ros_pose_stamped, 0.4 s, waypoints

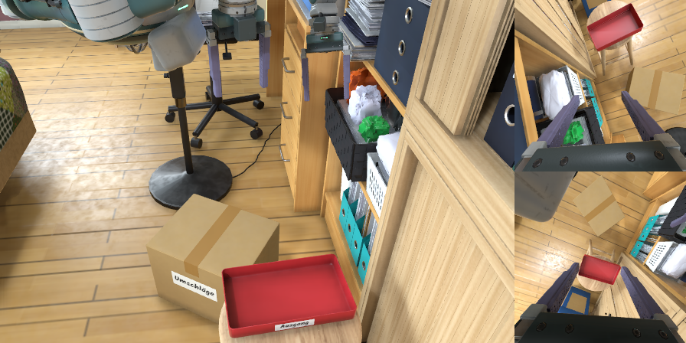R 296 13 867, 0 1 -100, 47 88 1, 80. L 333 272 753, 31 -28 -91, -85 -52 -13, 80. Camera 770 -517 1216, -50 61 -61, 77 63 -1
right_pose: {position: {x: 0.2955, y: 0.0127, z: 0.8667}, orientation: {x: -0.240, y: -0.971, z: -0.006, w: 0.004}}
right_gripper: {position: 0.0800}
left_pose: {position: {x: 0.3329, y: 0.2722, z: 0.7528}, orientation: {x: 0.844, y: -0.490, z: 0.212, w: 0.044}}
left_gripper: {position: 0.0800}

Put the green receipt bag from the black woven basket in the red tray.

right_pose: {position: {x: 0.2954, y: 0.0128, z: 0.8667}, orientation: {x: -0.240, y: -0.971, z: -0.006, w: 0.004}}
left_pose: {position: {x: 0.3479, y: 0.2666, z: 0.7034}, orientation: {x: 0.852, y: -0.394, z: 0.327, w: 0.106}}
